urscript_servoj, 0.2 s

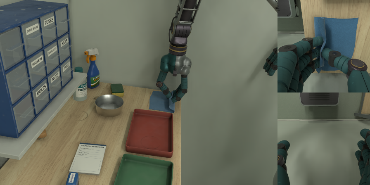R joints -37 28 -4 125 -23 40 -37, 448 58 242, 0 0 -100, 0 100 0, 202, tips 0 -119 232, 37 116 235, 0 116 235, -37 116 235. L joints 59 28 12 115 -42 28 -103, 394 626 47, 0 0 -100, 0 100 0, 0, tips 0 9 228, 37 -12 234, 0 -18 236, -37 -12 234. Torso joints 230. Camera -722 667 669, 86 10 -49, 15 -99 7
servoj([-0.6469, 0.4939, -0.0653, 2.1869, -0.4080, 0.7010, -0.6398]) # right
rq_move(0) # right
set_thumb([0.000, -0.119, 0.232]) # right
set_index([0.037, 0.116, 0.235]) # right
set_middle([0.000, 0.116, 0.235]) # right
set_ring([-0.037, 0.116, 0.235]) # right
servoj([1.0344, 0.4908, 0.2022, 2.0152, -0.7411, 0.4809, -1.8041]) # left
rq_move(255) # left
set_thumb([0.000, 0.009, 0.228]) # left
set_index([0.037, -0.012, 0.234]) # left
set_middle([0.000, -0.018, 0.236]) # left
set_ring([-0.037, -0.012, 0.234]) # left
set_torso([0.230])

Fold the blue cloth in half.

servoj([1.0784, 0.5119, 0.2240, 1.9624, -0.7145, 0.5037, -1.8660]) # left
set_thumb([0.000, 0.004, 0.226]) # left
set_index([0.037, -0.013, 0.235]) # left
set_middle([0.000, -0.013, 0.235]) # left
set_ring([-0.037, -0.013, 0.235]) # left
